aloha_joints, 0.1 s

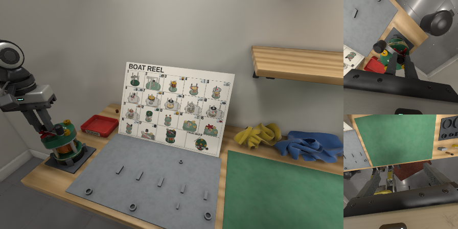R joints 131 64 -98 100 -66 115 -140, 370 -330 362, 0 0 -100, 0 -100 0, 110. L joints 114 79 -112 91 95 -90 -146, 411 473 165, 1 0 -100, -38 92 -1, 19. Torso joints 418. Base. Head 13 36. Camera 126 20 481, 79 18 -58, 23 -97 0
[1.982, 1.374, -1.961, 1.588, 1.651, -1.577, -2.551, 0.17, 2.290, 1.123, -1.705, 1.750, -1.151, 2.015, -2.439, 1.00, 0.418, 0.000, 0.000, 0.000, 0.229, 0.621]

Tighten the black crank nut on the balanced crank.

[1.983, 1.373, -1.960, 1.586, 1.652, -1.579, -2.552, 0.31, 2.290, 1.123, -1.705, 1.751, -1.151, 2.015, -2.439, 1.00, 0.418, 0.000, 0.000, 0.000, 0.228, 0.621]
